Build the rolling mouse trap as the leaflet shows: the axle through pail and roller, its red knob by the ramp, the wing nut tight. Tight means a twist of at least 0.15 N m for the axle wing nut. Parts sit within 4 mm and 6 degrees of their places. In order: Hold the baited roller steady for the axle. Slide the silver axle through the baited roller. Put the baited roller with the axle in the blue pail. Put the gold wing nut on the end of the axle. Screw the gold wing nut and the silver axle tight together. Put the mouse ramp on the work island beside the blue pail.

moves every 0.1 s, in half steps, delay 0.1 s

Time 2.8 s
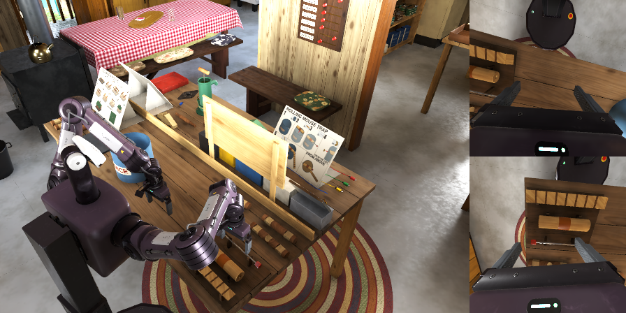C539 R496776458501600500422500563110e474691391 L417777510500600500422500563110e357666530

B479444475
B480444474
B481446476
B483449477
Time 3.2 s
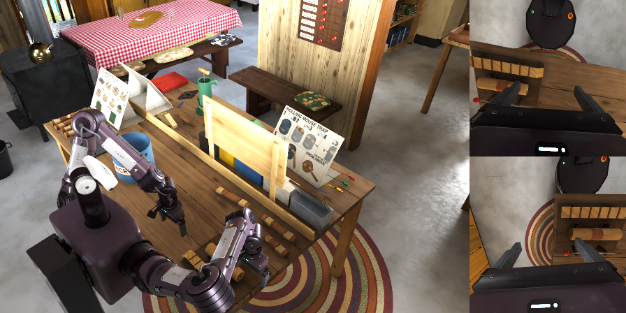C539 R511778425499600500427499569110e481690360 L436777482499600500427499569110e373666508

B485454479
B486461482
B487468486
B489475489
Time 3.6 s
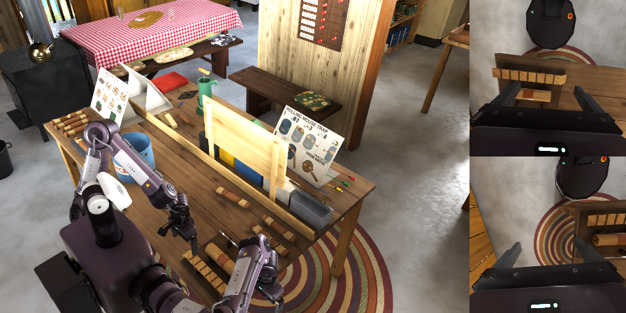C539 R518777400500600500432500573110e485690337 L447777462500600500432500573110e385665493

B492483493
B496492497
hold
hold
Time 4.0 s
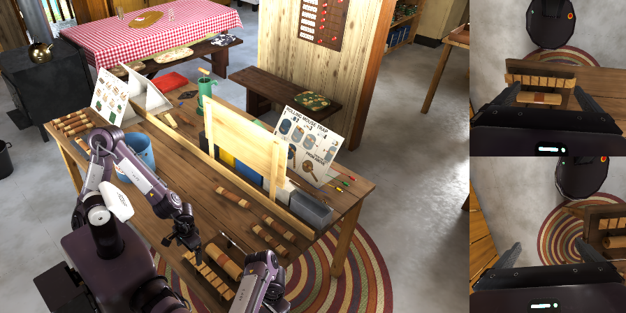C539 R520777394500600500433500574110e486690331 L449777457500600500432500574110e389665488

hold
hold
hold
hold
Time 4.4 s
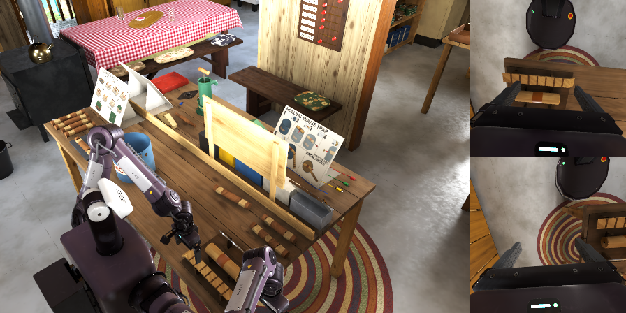C539 R520777395500600500432500574110e486691330 L449777457500600500432500574110e389665487

hold
hold
R495492504508486498460e481490493 L503504507500494500466
R495488504517470499460e466496474 L509508508501486498500
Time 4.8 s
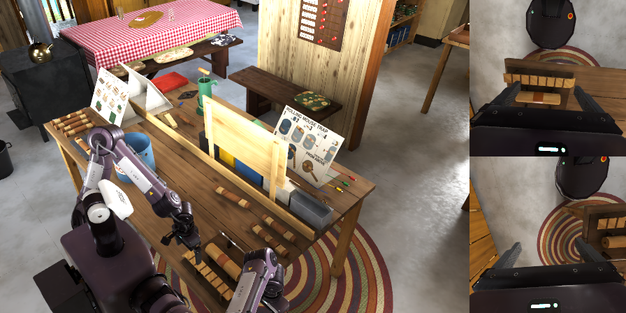C539 R519776396501600502429499571110e484690330 L450778458500600500431500572110e389666487

R496492507525456497460e469518462 L512508507501484498500
R494500513529448495460e475532456 L514508508501484498500
R494508522530446493460e479534461 L514508508501486498500
R494514529533446492473e483532471 L513510510501484498500
